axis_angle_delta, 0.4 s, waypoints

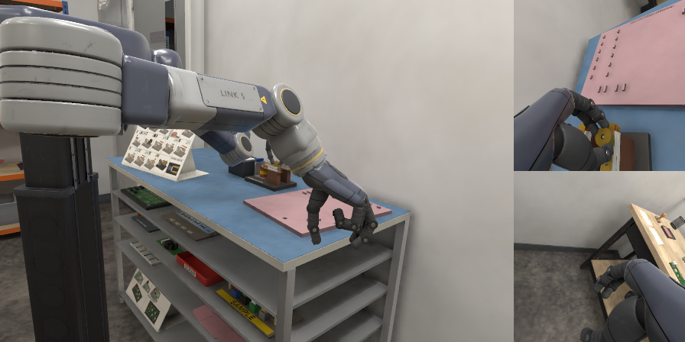R 493 -240 175, 1 0 -100, 100 0 1, 49, tips 15 14 125, 24 79 126, 6 78 125, -10 40 66, -21 40 60. L 414 587 115, 2 0 -100, -95 31 -2, 18, tips 16 -31 124, 24 -65 125, 6 -64 125, -10 -43 56, -22 -42 51. Base. Camera 366 -797 428, -2 97 -25, 100 3 4

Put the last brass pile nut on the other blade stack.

right position: 0.0 0.0 0.0; rotation: 0.71 -0.70 0.07 0.1; gripper: 4.9; thumb: 0.0 0.0 0.0; middle: 0.0 -0.1 0.0; ring: 0.0 0.0 0.0; little: -0.1 0.0 -0.1
left position: 0.1 -0.1 -0.3; rotation: -0.01 0.04 1.00 9.8; gripper: 1.8; thumb: 0.0 0.2 0.0; index: 0.0 -0.2 0.0; middle: 0.0 -0.2 0.0; ring: 0.0 0.0 0.0; little: 0.0 0.0 0.0
base: 0.0 0.0 0.0
